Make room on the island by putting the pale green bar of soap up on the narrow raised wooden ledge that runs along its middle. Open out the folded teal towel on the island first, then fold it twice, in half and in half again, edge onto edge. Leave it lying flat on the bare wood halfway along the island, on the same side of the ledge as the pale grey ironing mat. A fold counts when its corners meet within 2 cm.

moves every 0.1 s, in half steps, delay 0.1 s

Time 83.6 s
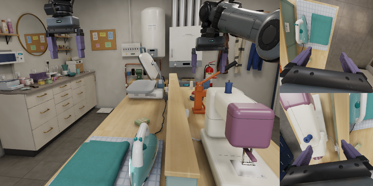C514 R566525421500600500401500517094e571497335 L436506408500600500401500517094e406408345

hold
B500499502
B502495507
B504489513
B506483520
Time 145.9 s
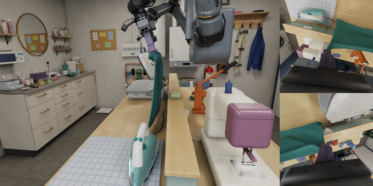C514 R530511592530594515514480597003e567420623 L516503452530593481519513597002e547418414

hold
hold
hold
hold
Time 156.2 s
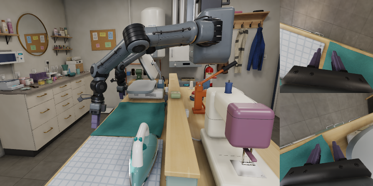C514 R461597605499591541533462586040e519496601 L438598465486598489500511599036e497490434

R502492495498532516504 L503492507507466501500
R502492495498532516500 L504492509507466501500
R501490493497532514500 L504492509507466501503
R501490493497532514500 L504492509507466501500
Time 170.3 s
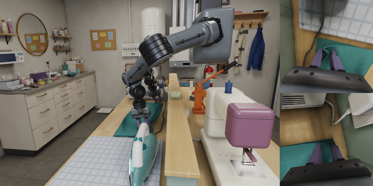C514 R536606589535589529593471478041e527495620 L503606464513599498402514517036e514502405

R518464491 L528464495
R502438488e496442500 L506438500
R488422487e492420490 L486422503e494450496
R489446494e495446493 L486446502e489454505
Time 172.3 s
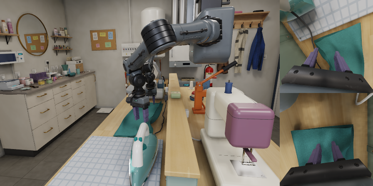C514 R519608583504598517599499483035e531493627 L499592464507600502428503570053e516491400

L487500501504532505500
L492500501503520503500
L497500499503506501500
L500500500
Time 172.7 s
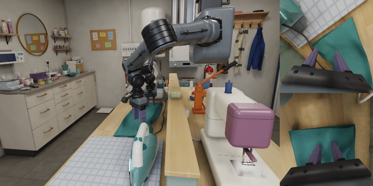C514 R519610583503599517599499483035e531495627 L497592465505600504443499582053e516491400

hold
R501502502 L500500500500502500503
R502502510 L498500501501510502500
R502504521e515508520 L493502503503518503500
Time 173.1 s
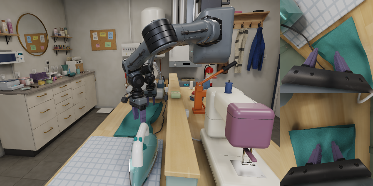C514 R519610584503599517599500483035e531495627 L497592464505600504444499583053e516491399

R505504528 L492504506505526502500e498494501
R508498531 L489504505506530504500
R505478524 L487504505506530504500
R498452512502500499504 L489506505506530504500
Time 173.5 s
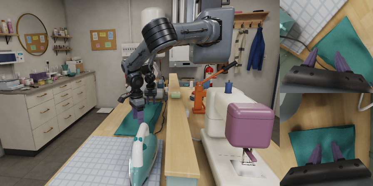C514 R520609589503599517599500483035e534495631 L494593465503600507462494592056e516490399

R477430503 L489504505504532505500
R459420500504500500510 L489502505504532505503
R447416498506500500500 L487504505506532504500
R440414501506498500511e484440476 L488504503506530504500
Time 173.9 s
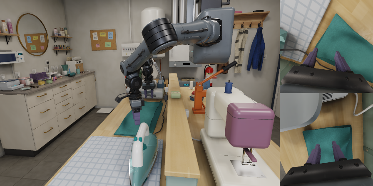C514 R513591589503598519599501483045e534484633 L492594466503599511489489599056e516491399

R437416500506500498500e479424465 L487504505506530504500
R443420498506500498506e482424462 L489504505506530504500
R440418496506500498500e487420458 L491504504504528505500
R443422498506500498504e490434459 L494504502503522503500
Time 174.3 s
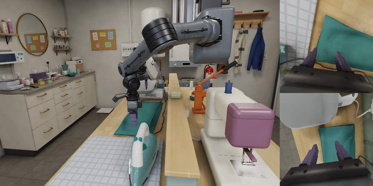C514 R500573589504597523599500483057e531467625 L489595468502599514512485598059e516491399

R449432497e494438459 L496500502503512501500
R462450498504500500500e496450465
R478472500e499474481
R494492500500500500500
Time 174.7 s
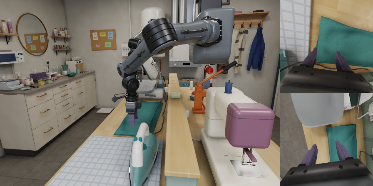C514 R491562589504597526599501483060e530458619 L489595468503599515517484597059e516491399

R500500500
hold
hold
hold
R493474505 L495522493
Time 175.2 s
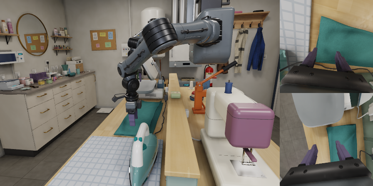C514 R491561589504597525599500483060e530457618 L489595468503599515517484597059e516491399

R484448509e512468497 L490546487
R475426512e519442483 L489556489
R474418515e522438480 L493556492
R477424512 L498550496
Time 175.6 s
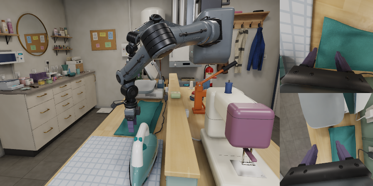C514 R487549591504597525599501483060e533450617 L487604466503599515517484597059e516494400

R484444509 L499538498
R492470506 L499520498
L500506500
hold
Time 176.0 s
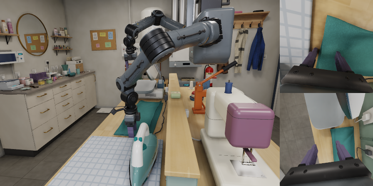C514 R484539593504597525599500483060e536443616 L487611465503599515517485597059e515498402

hold
hold
L502506504502500499460
L502506506502500499460
R500500500 L503506512502500499460
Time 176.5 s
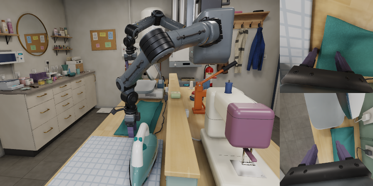C514 R484539593504597525599500483060e536443615 L487611465503599515517485597059e514498403

L505506522
L506504530503500501490
L507502527502500499490
L508504525502500499490
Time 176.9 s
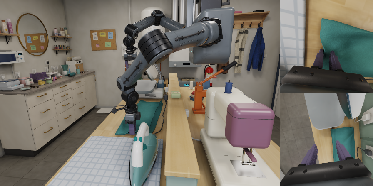C514 R484539593504597525599500483060e536443615 L487611469502599515517485597027e513499404

L505504522500500500490e487498516
L504502509500500500469
L503504503
hold
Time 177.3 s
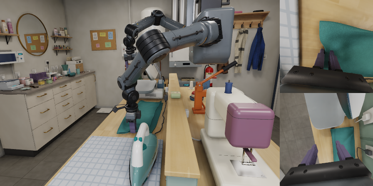C514 R484539593504597525599500483060e536443615 L488611472502599516517484597018e511499407

hold
hold
L505508502
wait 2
L505506502
L505504502
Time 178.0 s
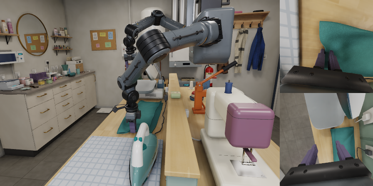C514 R484539593504597525599500483060e536443615 L488610472502599516517484597016e512499406

L505504502
L505504502
L505504502
L505504502
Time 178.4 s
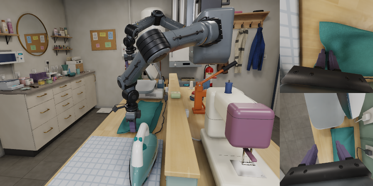C514 R484539593504597525599500483060e536443615 L487610472502599516517484597013e512498406

hold
hold
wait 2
L506504500
L506500500
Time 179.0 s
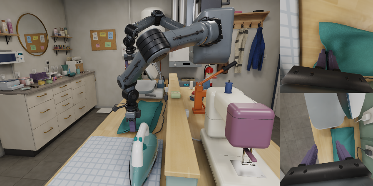C514 R484539593504597525599500483060e536443615 L487609473502599516517484597011e512498406

L506496500
L506494500
L505488496497500499500
L504480494
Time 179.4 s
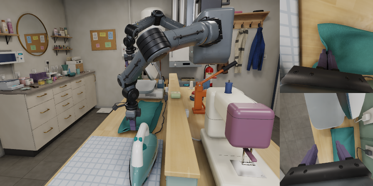C514 R484539593504597525599500483060e536443615 L488608473502599517517483597006e512497406

L501470493
L500462494
L498474496
hold
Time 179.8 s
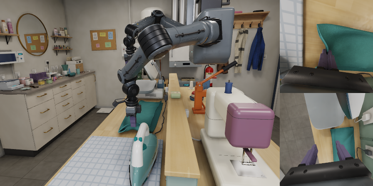C514 R484539593504597525599500483060e536443615 L488601472502599515517484597005e513494403

hold
hold
hold
L497472488496500500500
